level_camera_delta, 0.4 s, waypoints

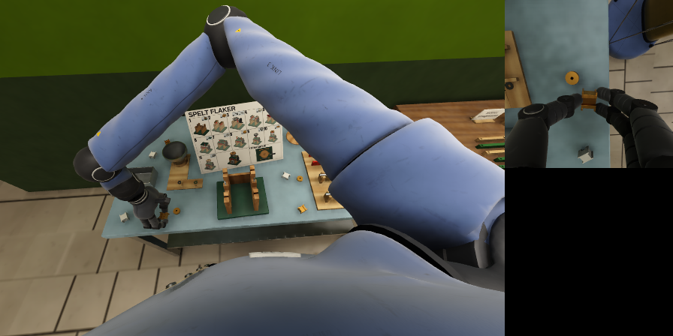R -358 726 245, 1 100 0, -6 0 -100, 21, tips 0 -22 176, 15 21 178, -15 21 178. Base. Camera 776, 0 84 54, 100 0 0

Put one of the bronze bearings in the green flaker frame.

R536403525500549501485t500509497i500493498m500492498 B500500500
